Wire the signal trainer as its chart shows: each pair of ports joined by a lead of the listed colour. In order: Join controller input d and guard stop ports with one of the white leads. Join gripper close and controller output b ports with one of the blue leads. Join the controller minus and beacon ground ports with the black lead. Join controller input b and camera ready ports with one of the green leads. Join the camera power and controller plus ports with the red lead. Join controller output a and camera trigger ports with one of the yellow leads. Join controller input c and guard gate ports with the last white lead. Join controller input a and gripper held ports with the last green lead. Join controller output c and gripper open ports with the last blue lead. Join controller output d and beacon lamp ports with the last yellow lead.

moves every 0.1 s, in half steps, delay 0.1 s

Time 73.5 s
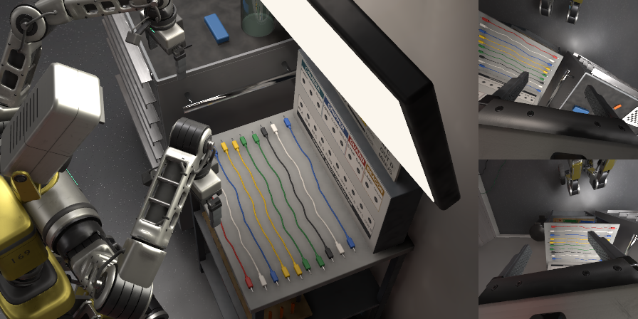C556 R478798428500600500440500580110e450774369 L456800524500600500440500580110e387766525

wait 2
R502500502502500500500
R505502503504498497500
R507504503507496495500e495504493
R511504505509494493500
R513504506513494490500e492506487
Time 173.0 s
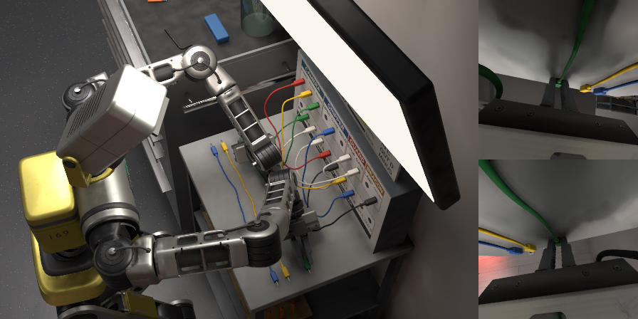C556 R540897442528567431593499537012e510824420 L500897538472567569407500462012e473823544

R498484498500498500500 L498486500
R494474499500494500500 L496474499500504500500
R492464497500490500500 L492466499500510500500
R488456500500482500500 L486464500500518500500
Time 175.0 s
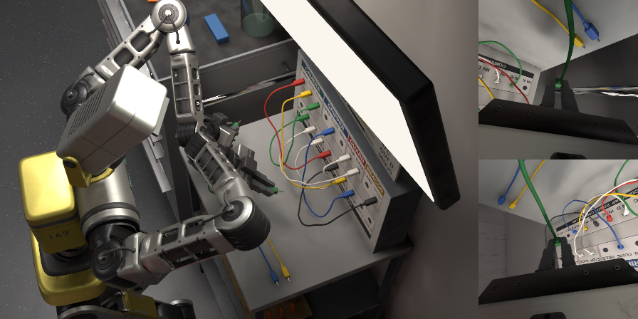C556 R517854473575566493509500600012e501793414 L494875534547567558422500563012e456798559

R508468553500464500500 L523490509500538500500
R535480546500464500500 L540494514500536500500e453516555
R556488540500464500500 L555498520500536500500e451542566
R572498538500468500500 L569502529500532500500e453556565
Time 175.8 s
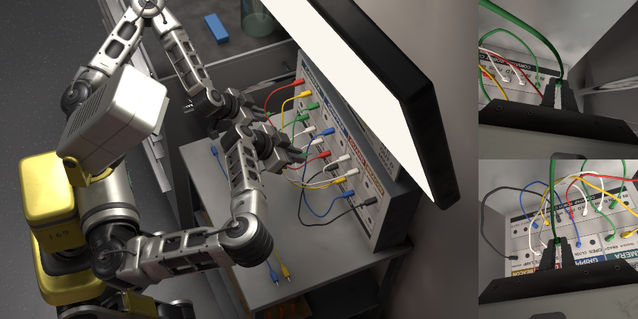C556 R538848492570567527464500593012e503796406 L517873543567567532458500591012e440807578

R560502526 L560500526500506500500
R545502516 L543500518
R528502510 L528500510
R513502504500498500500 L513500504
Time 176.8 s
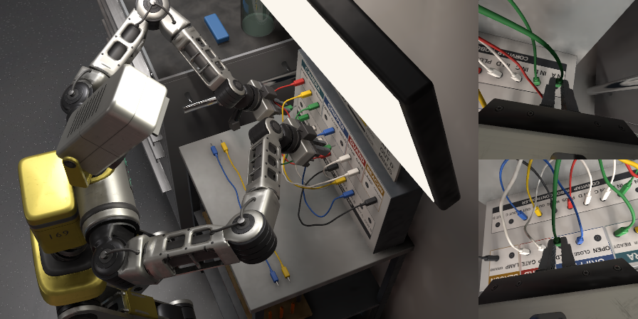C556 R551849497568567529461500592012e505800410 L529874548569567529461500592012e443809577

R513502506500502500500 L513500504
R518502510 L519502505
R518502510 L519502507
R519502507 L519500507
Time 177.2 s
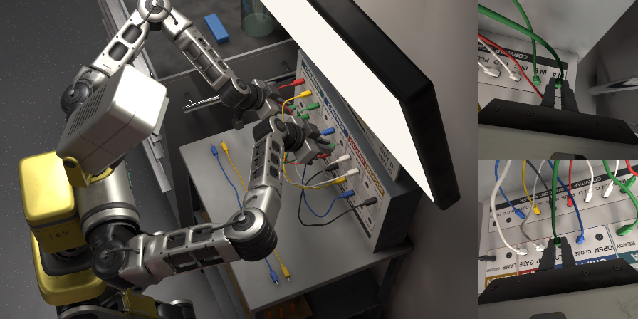C556 R554849499569567529461500592012e505801413 L533874549569567529461500592012e444809576

R519500507502500498500 L520500509500502498500
R521500509 L523500509
R528500512501500496500 L530502512502500498500
R526500510 L528502512
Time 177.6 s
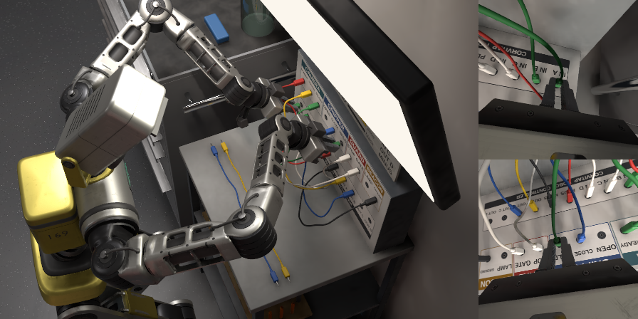C556 R557849500569567529462500592012e505802414 L535874550569566529461500592012e445810575

hold
hold
R504500501502500498500 L507500503500500498500
R496500499500500500500 L498500498498500500500
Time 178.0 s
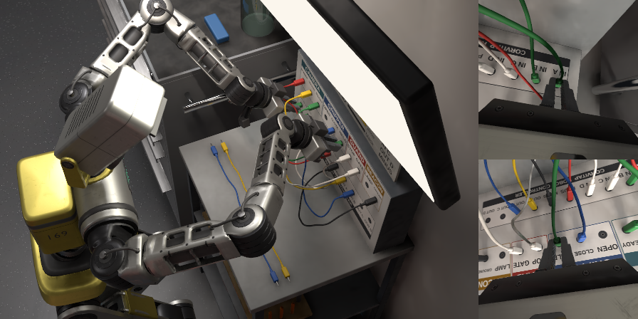C556 R558849501569566529462500592012e505803415 L536874551569566529461500592012e445810575

L496500499
R496500499
L498500498500500502500
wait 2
R498500500500500502510 L500500498500500502510e501492496
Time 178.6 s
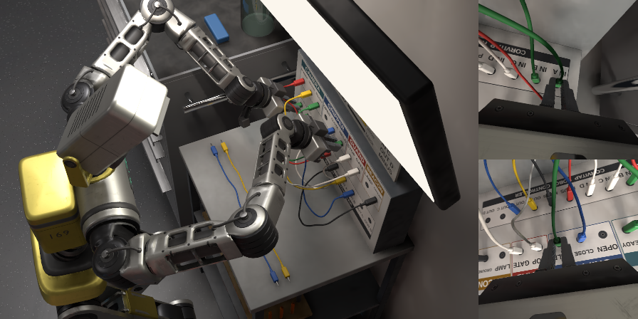C556 R558849501569566529462500592012e506802415 L536874551569566529461500592012e445810575

R500498500 L500498500e501492496
R498494498 L498494500e498494500
R492492497 L492492499e494494503
R479486491 L477486493e487492506
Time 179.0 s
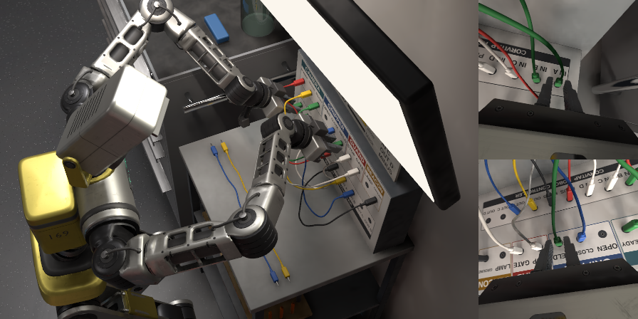C556 R557849500569567529462500592022e505802414 L536874551569567529461500592022e445809575

R463482483 L462480489e477486509
R444482474500502500500 L443476484498498500500
R429486468500506500500 L427480482498494500500
R418494461500512500500e485468478 L416488478500488500500
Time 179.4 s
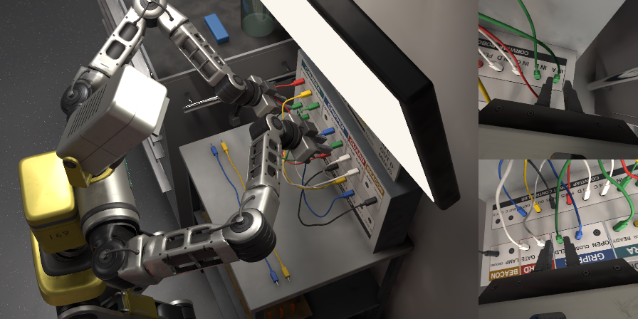C556 R549845497569567528462500593022e504799410 L528870548568567529461500592022e440806577

R411502456500518500500e482466488 L411500472500482500500
R407510455498524500500 L410510466500476502500
R409516456498528502500 L412518464499472504500
R419522453500530502500 L421522467499470504500
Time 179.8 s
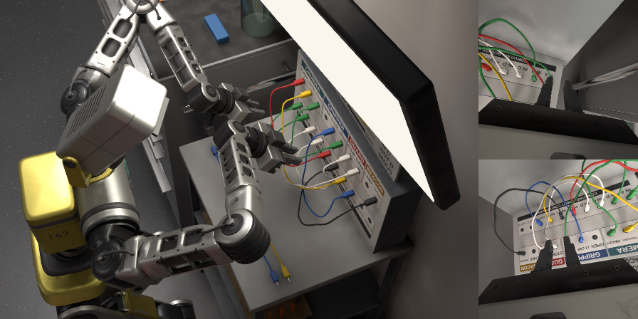C556 R528846486573566518476500597022e500791408 L506869541563567539447500585022e439804577

R432530449500532500500 L431524469499468504500e553498464
R456538446498534500500 L448524475498466502500e557500460
R480548442498536502500 L461522483500466500500
R499556439500536502500 L474520490502464500500
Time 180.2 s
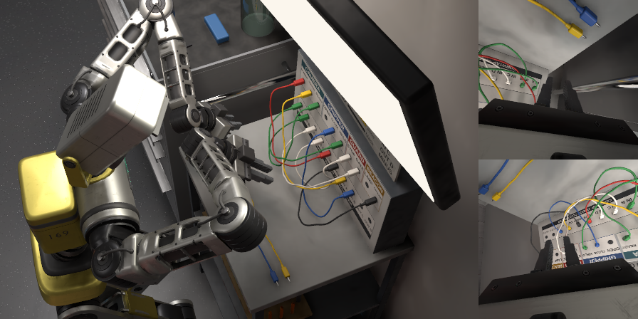C556 R515852475575566500500500600022e500791413 L493874535551569552428501570022e451805569

R509560436500536500500 L482520490504464499500
R513560434500538500500 L487520492504464499500e546504451
R513562436500538500500 L487520494502462500500e537494450
R515562435500538500500 L485518494500462500500e530488453
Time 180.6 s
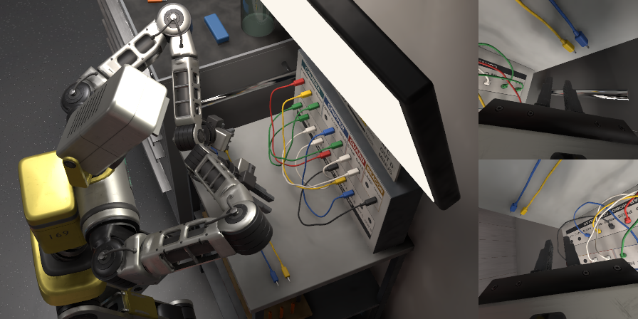C556 R517864463572567482525499597022e503796412 L489878534537567564414500551022e459807562

R515560435498538500500 L485520494500464500500e527498460
R513558436500536502500 L487518492500464500500e523506466
R510556440500536502500 L485520494500464500500e520502467
R507548449500536500500 L485520494500464500500e516504473
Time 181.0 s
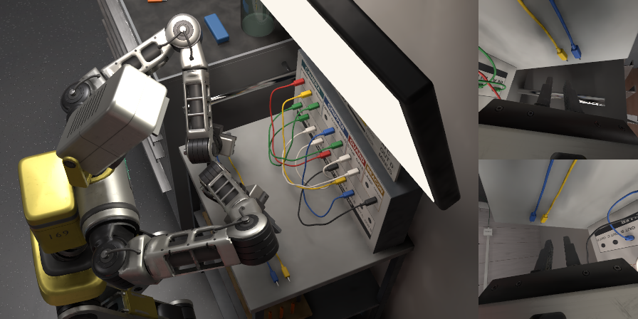C556 R520877448564567462551499586022e506805410 L486882532518567572403500524022e465807552

R503540461500536500500 L487518494500464500500e515516480
R498532472500538500500 L487520496500464500500
R495524479500538500500 L489520495500466500500
R494520485500536500500 L489520495498466500500
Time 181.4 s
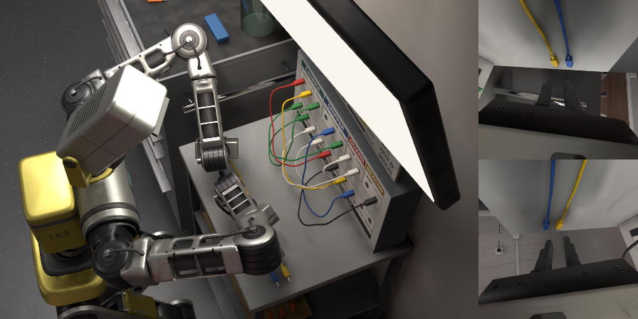C556 R521887439549567444576499565022e509813410 L482887531495567574400500494022e469811548

R492520487500536500500 L489520493498468500500
R492518487500532500500 L489518495500470500500
R494516489500528500500 L492516497500474500500
R497510492500520500500 L493510497500482500500
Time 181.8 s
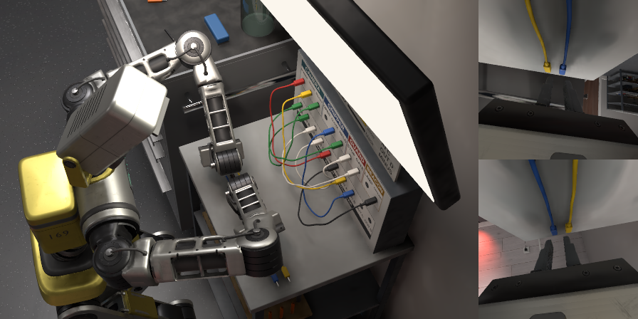C556 R520891436535567434589500546022e510817411 L480891530479567571404500472022e470815547

R497506494500512500500 L496506499500490500500
hold
L500502500500498500500
hold
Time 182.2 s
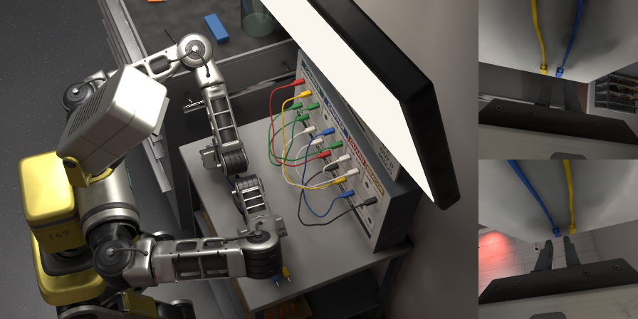C556 R519892434528567431593499537022e510819410 L479892529473567569407500464022e470817547

hold
R500510500 L500510500
R500520500500500502500 L502518500
R502524500 L502522500
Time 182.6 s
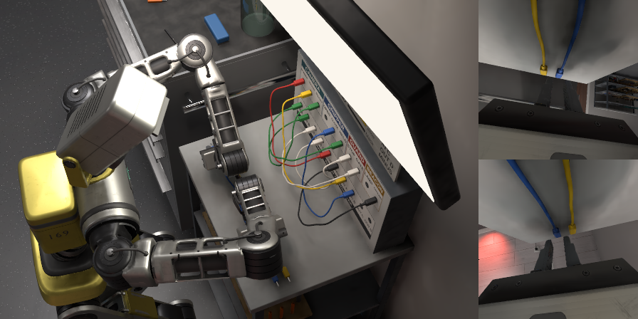C556 R519893434528567431593499537022e510820411 L479893529472567569407500463022e470817547

R502522500 L500522502
R500512500 L500514502500498500500
L500504500
hold
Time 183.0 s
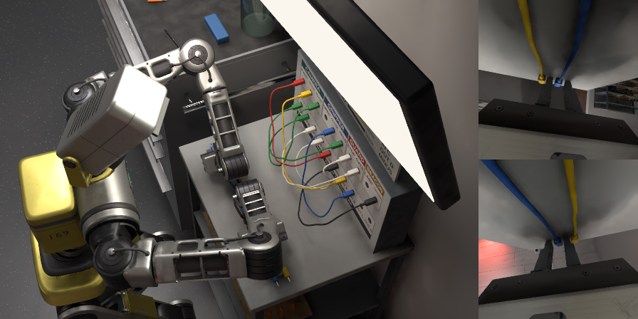C556 R519897434527567431593500537022e510822411 L480897530472567569407500462022e471820547

hold
R500500500500500500478 L500500500500500500478
hold
hold
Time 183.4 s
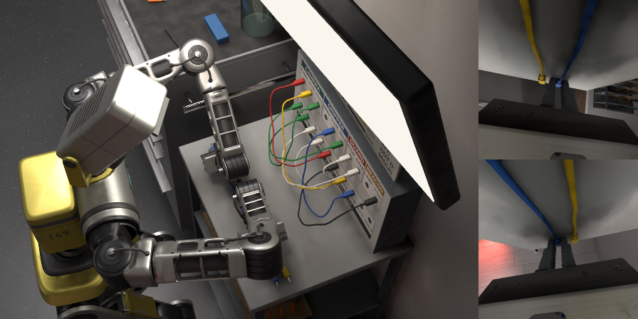C556 R519897434527567431593500537012e510822411 L480897529472567569407500462012e471820547

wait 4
R500494500 L500492500
R498484498500498500500 L498484500500502500500
R498474498500494500500 L498472498500506498500
R502468500500490500500 L500464498500510500500
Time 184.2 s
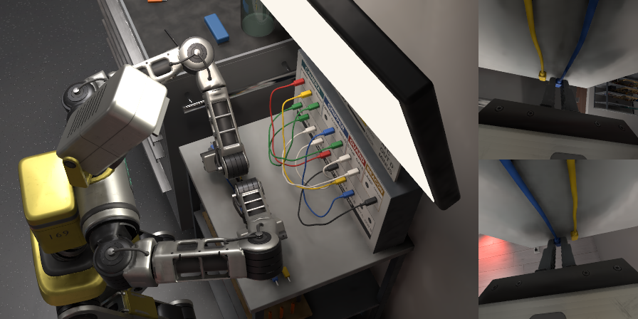C556 R519895434528567431593500538012e510821411 L479895529473567569407500463012e471819547

R506466501500482500500 L506458499500516500500e495454491
R508466503500474500500 L510456499500524500500e493440481
R511470505500468500500 L514456496502530500500e490444487
R513474506500464500500 L516458496500534500500
